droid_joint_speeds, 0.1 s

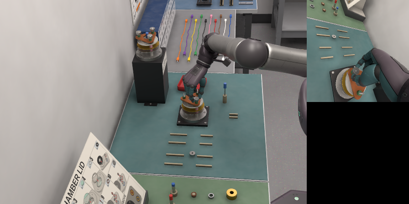R joints -31 66 -71 100 102 87 -121, 552 -24 126, 0 0 -100, 62 79 0, 10, tips 16 29 125, 15 64 125, 6 44 70, -10 41 63, -21 40 56. Torso joints 753. Base. Camera 308 1378 1180, 23 -77 -60, -97 -23 -8

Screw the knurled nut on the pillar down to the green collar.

[0.00, 0.00, 0.00, 0.00, 0.00, 0.00, 0.00, 0.85, -0.050, 0.012, 0.001, 0.057, 0.002, 0.000, 0.000, 0.000, 0.000, 0.000, 0.000, 0.000, 0.000, 0.000, 0.000, 0.000, 0.000, 0.000, 0.00]
